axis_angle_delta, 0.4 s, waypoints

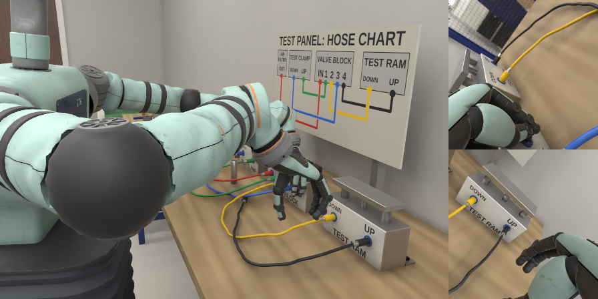R 506 -189 142, 0 0 -100, 100 8 0, 44, tips 13 11 104, 20 68 105, 6 68 105. L 594 117 49, 10 3 -99, -25 97 0, 0, tips 14 -42 102, 20 -39 104, 6 -40 104. Base. Camera 334 -733 411, 9 96 -27, 100 -9 0

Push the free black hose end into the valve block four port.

right position: 0.2 0.0 -0.1; rotation: 0.00 1.00 0.01 0.1; gripper: 4.4; thumb: 0.0 0.0 0.0; index: 0.0 0.0 0.0; middle: 0.0 0.0 0.0
left position: -0.5 -0.2 -0.2; rotation: 0.10 -0.79 0.61 0.2; thumb: 0.1 -0.7 -0.3; index: -0.2 0.4 -0.1; middle: -0.1 0.4 -0.2
